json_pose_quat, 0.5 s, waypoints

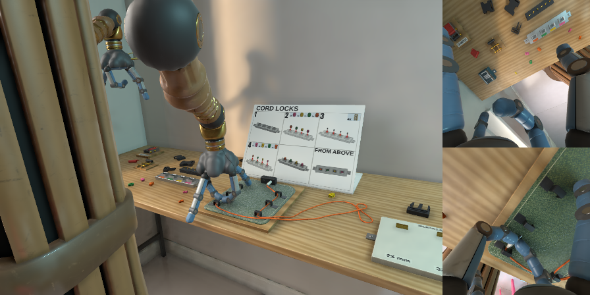R 417 -119 15, 5 -2 -100, -39 -92 0, 0, tips 0 -10 163, 133 0 167, 0 10 163, -137 0 165. L 578 342 344, 0 0 -100, 0 -100 0, 195, tips 0 110 179, 144 0 159, 0 -110 179, 26 0 114. Base. Camera -325 -431 419, 89 36 -27, 36 -93 -8
{"right": {"position": [0.417, -0.119, 0.015], "rotation": [0.007, 0.980, -0.197, 0.028], "gripper": 0.000, "thumb": [0.000, -0.010, 0.163], "index": [0.133, 0.000, 0.167], "middle": [0.000, 0.010, 0.163], "ring": [-0.137, 0.000, 0.165]}, "left": {"position": [0.578, 0.342, 0.344], "rotation": [0.001, 1.000, 0.000, -0.001], "gripper": 0.195, "thumb": [0.000, 0.110, 0.179], "index": [0.144, 0.000, 0.159], "middle": [0.000, -0.110, 0.179], "ring": [0.026, 0.000, 0.114]}, "base": [0.000, 0.000, 0.000]}

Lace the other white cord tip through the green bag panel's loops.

{"right": {"position": [0.420, -0.120, 0.014], "rotation": [0.007, 0.981, -0.189, 0.027], "thumb": [0.000, -0.008, 0.162], "index": [0.134, 0.000, 0.167], "middle": [0.000, 0.007, 0.161], "ring": [-0.139, 0.000, 0.164]}, "left": {"position": [0.578, 0.342, 0.343], "index": [0.146, 0.000, 0.158]}}
